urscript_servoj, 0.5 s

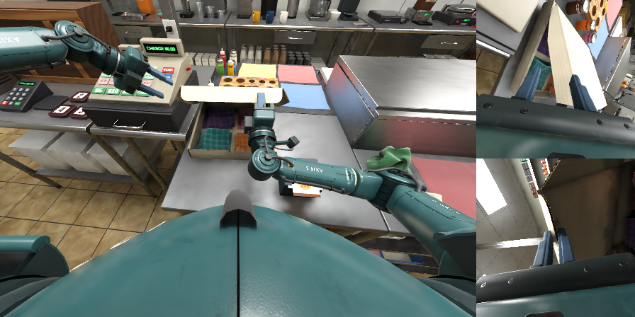R joints 49 27 -77 118 -46 -84 -9, 519 -64 240, 98 -4 18, 18 -1 -98, 10. L joints 115 51 -124 80 -37 45 23, 604 242 228, 39 -59 -71, 15 -71 68, 49. Torso joints 434. Base. Head 0 52. Camera 104 0 495, 62 0 -79, 0 -100 0
servoj([0.8488, 0.4658, -1.3497, 2.0579, -0.7979, -1.4744, -0.1507]) # right
rq_move(231) # right
servoj([2.0021, 0.8911, -2.1684, 1.3911, -0.6532, 0.7847, 0.3952]) # left
rq_move(140) # left
set_torso([0.434])
set_base([0.000, 0.000, 0.0000])
set_head([0.0006, 0.9078])

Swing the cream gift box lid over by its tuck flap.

servoj([0.8411, 0.4628, -1.3490, 2.0622, -0.7736, -1.4842, -0.1614]) # right
rq_move(235) # right
servoj([2.0038, 0.8917, -2.1688, 1.3916, -0.6522, 0.7854, 0.3932]) # left
set_base([0.000, 0.000, 0.0001])
set_head([-0.0023, 0.9061])
